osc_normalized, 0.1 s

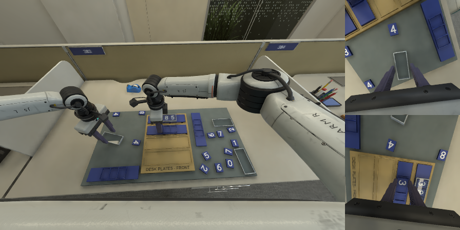R 465 66 63, 0 0 -100, 100 5 0, 37. L 419 321 53, 0 0 -100, -97 25 0, 55. Base. Head 0 52. Camera 145 0 573, 61 0 -79, 0 -100 0

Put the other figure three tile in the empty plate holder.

[0.004, -0.001, -0.031, 0.000, 0.000, 0.000, 0.48, 0.000, 0.000, 0.000, 0.000, 0.000, 0.000, 0.15, 0.000, 0.000, 0.000, 0.000, 0.000]
